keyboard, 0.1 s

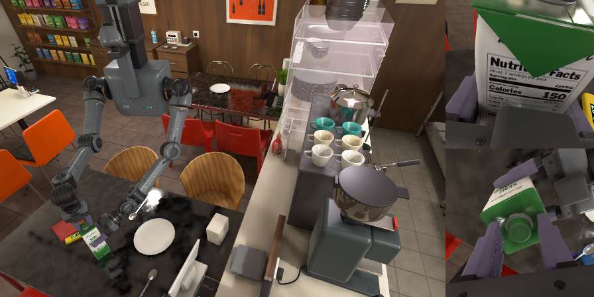R -653 972 662, 1 100 1, 87 -2 49, 41. L -660 1083 656, -68 26 -68, -71 -1 71, 72. Base. Camera 1212, -2 63 77, 100 3 0

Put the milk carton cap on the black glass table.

R> x8 L> x5
